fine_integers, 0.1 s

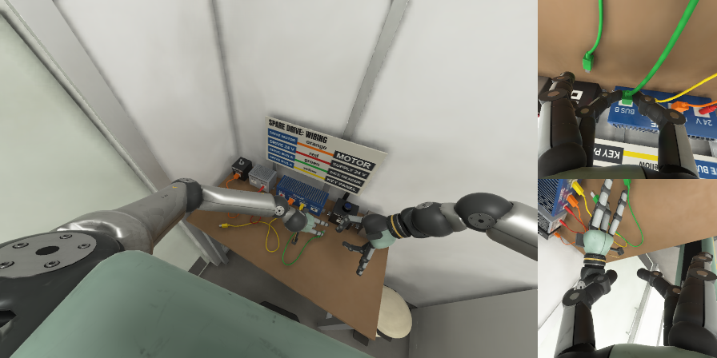R 430 -117 259, -4 58 -81, -64 -64 -42, 28, tips 0 -24 145, 23 94 136, 0 22 147, -23 102 129. L 549 0 70, 52 -20 -83, 21 97 -9, 9, tips 0 14 144, 23 -79 145, 0 -12 146, -23 -84 143. Base. Camera 128 26 815, 61 23 -76, 35 -94 0
42962,-11702,25902,-24043,8600,3287,2822,0,-2415,14495,2303,9411,13629,0,2177,14668,-2303,10237,12943,54887,19,6961,2414,25533,-2045,903,0,1446,14390,2303,-7930,14485,0,-1228,14591,-2303,-8397,14314,0,0,0

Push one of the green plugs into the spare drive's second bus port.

42949,-11717,25891,-24050,8604,3282,2847,0,-2390,14485,2303,9820,13246,0,2152,14660,-2303,10179,12985,57266,-809,5401,2203,25257,-788,0,0,-1073,13027,2303,-7998,14443,0,2541,12090,-2303,-8848,14051,-8,-4,2
